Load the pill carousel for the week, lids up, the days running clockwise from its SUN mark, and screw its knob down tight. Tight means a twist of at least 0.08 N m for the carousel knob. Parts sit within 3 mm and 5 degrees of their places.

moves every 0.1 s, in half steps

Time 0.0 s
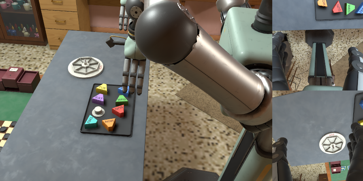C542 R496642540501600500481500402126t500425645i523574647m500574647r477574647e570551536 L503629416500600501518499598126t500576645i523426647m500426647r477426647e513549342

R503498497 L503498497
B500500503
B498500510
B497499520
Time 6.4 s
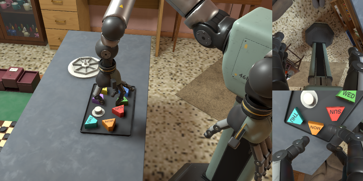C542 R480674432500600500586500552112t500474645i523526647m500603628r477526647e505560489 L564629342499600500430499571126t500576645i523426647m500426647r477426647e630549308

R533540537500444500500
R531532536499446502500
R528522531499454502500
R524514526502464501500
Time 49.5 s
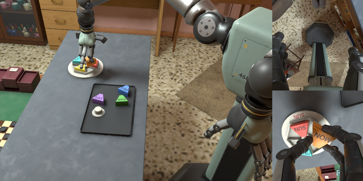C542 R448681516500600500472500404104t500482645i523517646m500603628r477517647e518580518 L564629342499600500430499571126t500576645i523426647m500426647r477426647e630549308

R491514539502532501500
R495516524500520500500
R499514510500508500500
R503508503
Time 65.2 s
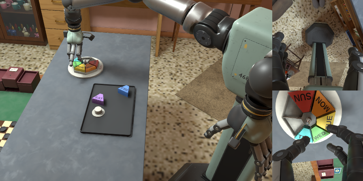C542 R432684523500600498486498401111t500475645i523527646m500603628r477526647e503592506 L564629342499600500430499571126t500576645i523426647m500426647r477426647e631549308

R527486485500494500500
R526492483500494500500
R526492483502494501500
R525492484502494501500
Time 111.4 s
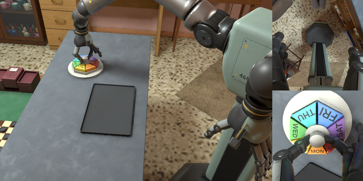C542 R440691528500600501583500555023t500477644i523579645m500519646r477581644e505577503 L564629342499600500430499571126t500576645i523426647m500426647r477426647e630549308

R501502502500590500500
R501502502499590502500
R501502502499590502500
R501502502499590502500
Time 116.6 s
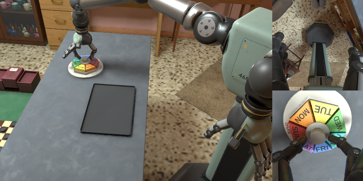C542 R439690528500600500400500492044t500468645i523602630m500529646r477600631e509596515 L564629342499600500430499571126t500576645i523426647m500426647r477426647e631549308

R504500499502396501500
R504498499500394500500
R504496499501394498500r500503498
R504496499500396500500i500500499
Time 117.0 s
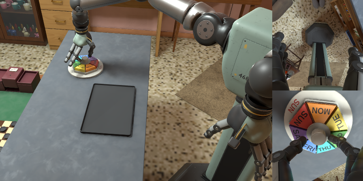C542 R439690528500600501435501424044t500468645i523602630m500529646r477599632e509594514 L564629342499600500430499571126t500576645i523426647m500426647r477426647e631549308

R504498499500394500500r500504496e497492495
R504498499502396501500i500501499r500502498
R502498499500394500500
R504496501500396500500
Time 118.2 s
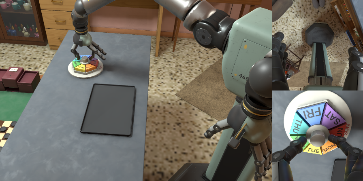C542 R439690528501600501600499510044t500468645i523603629m500529646r477602629e506579505 L564629342499600500430499571126t500576645i523426647m500426647r477426647e631549308

R504496499500396500500
R504498499500396500500
R502496499499396502500
R504498501500394500500
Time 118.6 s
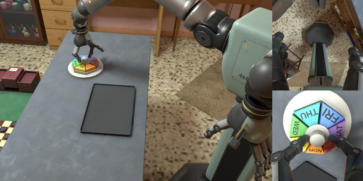C542 R439690528501600501563499577044t500468645i523603629m500529646r477602629e504575500 L564629342499600500430499571126t500576645i523426647m500426647r477426647e631549308

R502498499500394500500
R504498499500396500500
R504498499500396500500
R504496501500396500500
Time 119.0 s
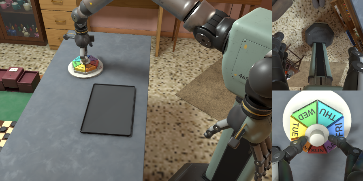C542 R440690528501600501489499599044t500468645i523603629m500529646r477602629e501574494 L564629342499600500430499571126t500576645i523426647m500426647r477426647e631549308

R502498501500396500500
R502498499499408502500
R504498499500430500500
R504498501500456500500
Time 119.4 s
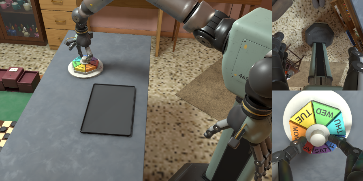C542 R440690528500600501429500571044t500468645i523603629m500529646r477602629e498574489 L564629342499600500430499571126t500576645i523426647m500426647r477426647e631549308

R502496501500480500500
hold
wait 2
Rt500503500m500497500
Rt500504500m500496500
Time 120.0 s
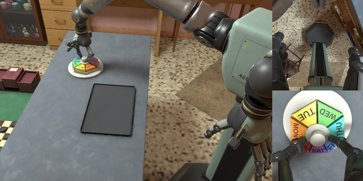C542 R440690528501600501423500564043t500468645i523603629m500529646r477602629e497575488 L564629342499600500430499571126t500576645i523426647m500426647r477426647e631549308

R502498499499502502500t500504500
Rt500504500m500496500
R504498501500502500500t500504500m500496500
R504496501500504500500t500504500
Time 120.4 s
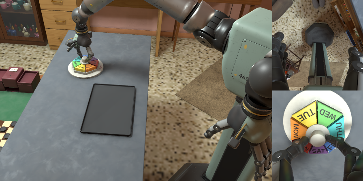C542 R440690528500600501424500565034t500473644i523603629m500524646r477602629e497575488 L564629342499600500430499571126t500576645i523426647m500426647r477426647e631549308

R502496501500506500500t500504500m500496500
R502498499500508500500t500504500m500496500
R504498499500526500500t500501500
R504498501500558500500t500506498i500498502m500491497r500498501
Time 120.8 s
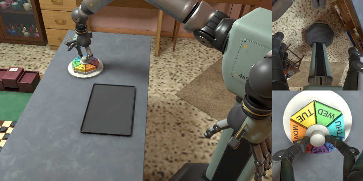C542 R440690528500600501431500573029t500476645i523603629m500522647r477602629e498574489 L564629342499600500430499571126t500576645i523426647m500426647r477426647e631549308

R502502501500580500500t500513496i500494505m500480492r500494505
R504504501499588502500t500519493m500471487r500494505
R504502499499588502500i500494505m500473488r500494505
R504502499500588500500t500519493i500494505m500473489r500494505
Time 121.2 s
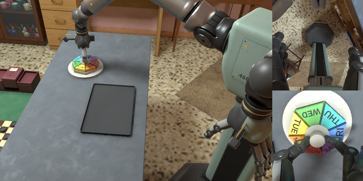C542 R439691528500600501488499599024t500477644i523597634m500519645r477596634e500574494 L564629342499600500430499571126t500576645i523426647m500426647r477426647e631549308

R504504501500588500500i500494505m500473488r500493505
R502502501500588500500i500493505r500493504
R502502501500590500500r500493504
R502502501500588500500r500493504
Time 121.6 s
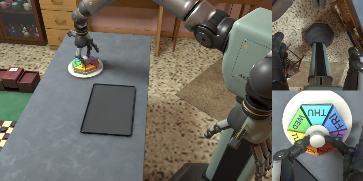C542 R440691528500600501552499585024t500478644i523590639m500519645r477588640e503575498 L564629342499600500430499571126t500576645i523426647m500426647r477426647e631549308

R502502501499588502500i500497502r500493504
R502504501499588502500i500497502r500493504
R502502501500586500500r500494503
R501502502500586500500
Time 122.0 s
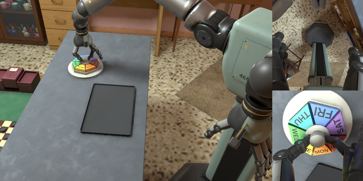C542 R440691528500600501593499536024t500478644i523587641m500519645r477581644e505578503 L564629342499600500430499571126t500576645i523426647m500426647r477426647e630549308

R501504502499590502500
R503502503499590502500
R503502503499590502500
R501502502500588500500
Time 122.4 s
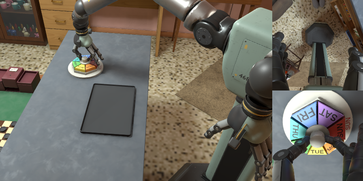C542 R440691528500600500595500469024t500478644i523586642m500519645r477579645e507582508 L564629342499600500430499571126t500576645i523426647m500426647r477426647e630549308

R501502502500588500500
R503502503500588500500
R503502503499588502500
R503502505501588502500
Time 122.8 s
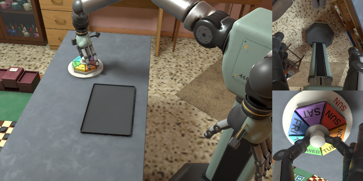C542 R440691527500600500557500418024t500478644i523586642m500520645r477579645e508587511 L564629342499600500430499571126t500576645i523426647m500426647r477426647e630549308

R503502505502590501500
R503502505500588500500
R503504505500588500500
R503504505502588501500
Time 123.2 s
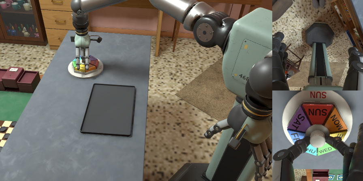C542 R439692527500600500494500400024t500478644i523586642m500520645r477579645e508592513 L564629342499600500430499571126t500576645i523426647m500426647r477426647e631549308

R505502506502590501500
R505502506502588501500
R505504506500588500500
R505504506500588500500
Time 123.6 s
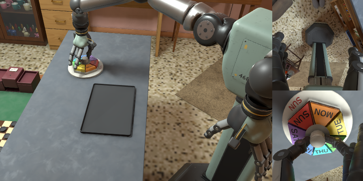C542 R439692527500600500433500426024t500478644i523586642m500520645r477579645e509596514 L564629342499600500430499571126t500576645i523426647m500426647r477426647e630549308

R505504506502588501500
R505502506502588501500
R505502506500588500500
R505502506500584500500
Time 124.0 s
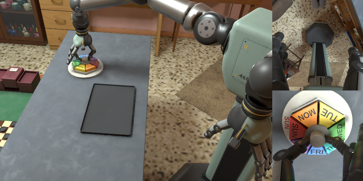C542 R439692527500600500401500483024t500478644i523586642m500520645r477579645e509598515 L564629342499600500430499571126t500576645i523426647m500426647r477426647e630549308

R505502506502556501500
hold
hold
hold
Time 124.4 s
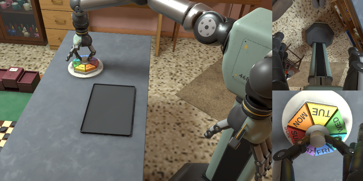C542 R439692527500600500400500508024t500478644i523586642m500520645r477579645e509598515 L564629342499600500430499571126t500576645i523426647m500426647r477426647e631549308

R505502506501506498500
R505504506500520500500
R505504506502532501500
R507502506502534501500
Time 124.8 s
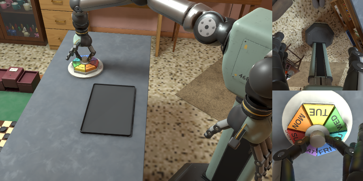C542 R439692527500600500402500522024t500478644i523586642m500520645r477579645e509599515 L564629342499600500430499571126t500576645i523426647m500426647r477426647e631549308

R505502506500534500500
R505504506500536500500
R505504506500536500500
R505502506502536501500
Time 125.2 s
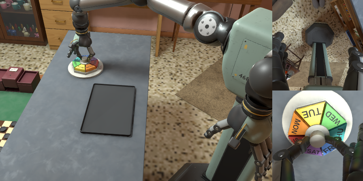C542 R439692527500600500411500546024t500478644i523586642m500519645r477579645e509599515 L564629342499600500430499571126t500576645i523426647m500426647r477426647e631549308

R505502506502532501500
R505504506500522500500
R505504506500514500500
R504498501500498500500m500474489r500499500
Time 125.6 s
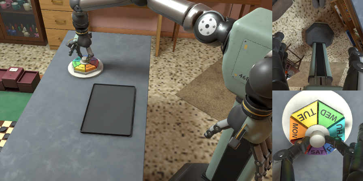C542 R439692527500600500421500561024t500478644i523586642m500520645r477579645e509599515 L564629342499600500430499571126t500576645i523426647m500426647r477426647e631549308

hold
hold
hold
hold
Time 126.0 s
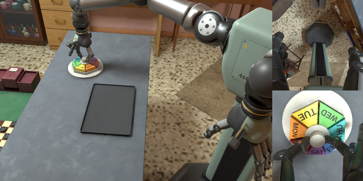C542 R439692527500600500419500559024t500478644i523586642m500520645r477578645e509599515 L564629342499600500430499571126t500576645i523426647m500426647r477426647e631549308

Rt500515494m500478492
Rt500506498m500491498
Rt500499500m500500501
Rm500501500
hold
Rt500500499m500501499
R504498499t500498500i500501499m500503500r500502499
Rt500493500i500505496m500508500r500508496
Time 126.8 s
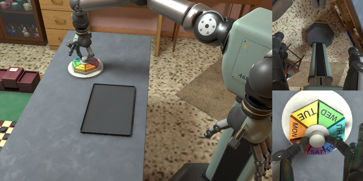C542 R439692527500600500419500559031t500474644i523586642m500523646r477578644e509599515 L564629342499600500430499571126t500576645i523426647m500426647r477426647e631549308

Rt500488501i500509494m500511501r500516491
Rt500487501i500511492m500513501r500515491
Ri500511492r500512492
Ri500505496m500506500r500509494
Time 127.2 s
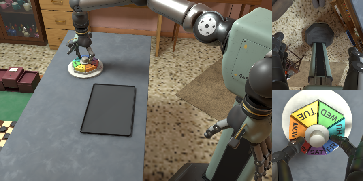C542 R439692527500600500419500559056t500462645i523597634m500536647r477595635e509599515 L564629342499600500430499571126t500576645i523426647m500426647r477426647e631549308

Rr500506495
Ri500504496r500506496
Ri500504497r500504497
hold
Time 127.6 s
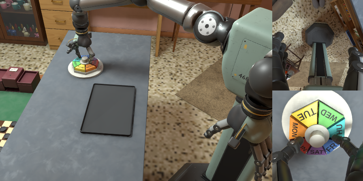C542 R439692527500600500419500559059t500461645i523600631m500538646r477602629e509599515 L564629342499600500430499571126t500576645i523426647m500426647r477426647e631549308

Ri500504497
R504496499i500502498
R504494499
R504486499
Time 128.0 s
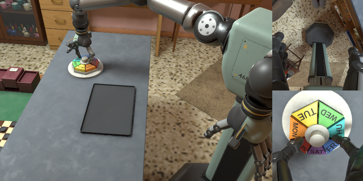C542 R439691527500600500419500559059t500461645i523601631m500538646r477603629e509599515 L564629342499600500430499571126t500576645i523426647m500426647r477426647e631549308

R504474499i500502498
R509454496
R516440494e513454506
R524426488e528428510
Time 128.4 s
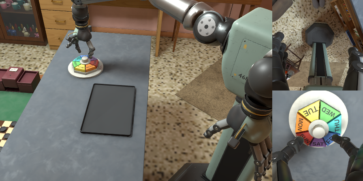C542 R441681527500600500419500559059t500461645i523601631m500538646r477602629e512593516 L564629342499600500430499571126t500576645i523426647m500426647r477426647e631549308

R537422482e537414509
R547426474e543416508
R552438473e547434512
R546454478
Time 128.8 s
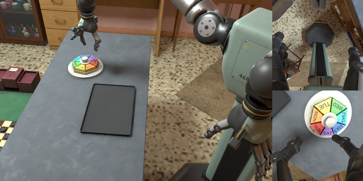C542 R450667521499600500419499559059t500461645i523601631m500538646r477602629e521576519 L564629342499600500430499571126t500576645i523426647m500426647r477426647e631549308

R539468482
R527480487
R517488492500500500500
R509494496
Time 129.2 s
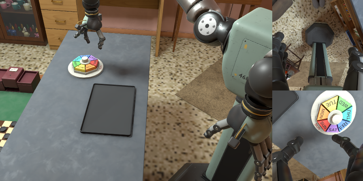C542 R455663519500600500419500559059t500461645i523601631m500538646r477602629e527572521 L564629342499600500430499571126t500576645i523426647m500426647r477426647e630549308

hold
hold
hold
hold
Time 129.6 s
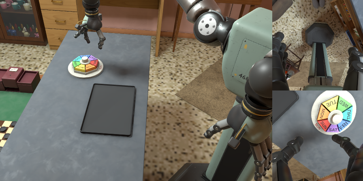C542 R455663519500600500419500559059t500461645i523601631m500538646r477602629e527571521 L564629342499600500430499571126t500576645i523426647m500426647r477426647e631549308

hold
hold
hold
hold
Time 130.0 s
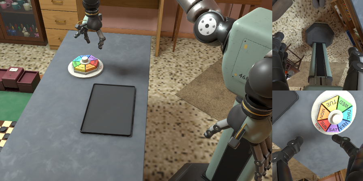C542 R455663519500600500419500559059t500461645i523601631m500538646r477602629e527571521 L564629342499600500430499571126t500576645i523426647m500426647r477426647e631549308

done
